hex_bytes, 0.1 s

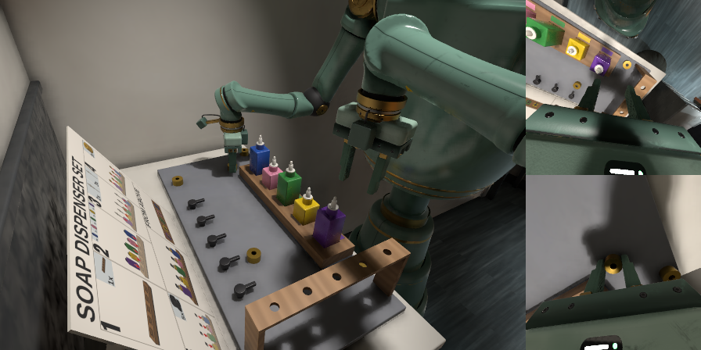R -73 467 773, 0 100 0, -15 0 99, 29. L 180 277 428, -1 100 0, 71 1 -70, 45. Base. Camera 493, 2 54 84, 100 -4 0

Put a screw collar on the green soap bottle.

800800800800800800FF68048148157EC7FC72F97F800800800
